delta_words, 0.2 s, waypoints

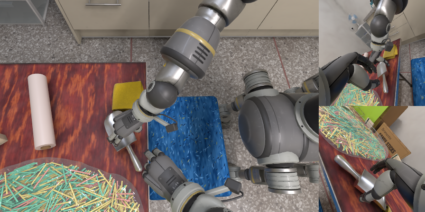R -73 568 119, -11 99 -6, -86 -13 -50, 67, tips 12 0 105, 20 80 106, 6 79 106, -9 34 55, -18 33 50. L 19 460 32, -17 97 19, 65 26 -71, 24, tips 12 -21 104, 20 -58 105, 5 -58 105, -8 -34 55, -18 -33 50. Camera 1194, 4 93 36, 100 -4 0

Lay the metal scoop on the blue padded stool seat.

R left 3 down 1 near 5 tipaway 1 tipright 3 open 14t501489498i500510498m500511499r500500499l501500499 L right 0 tipaway 0 open 1t500500500i500500499m500500500r500500500l500500500
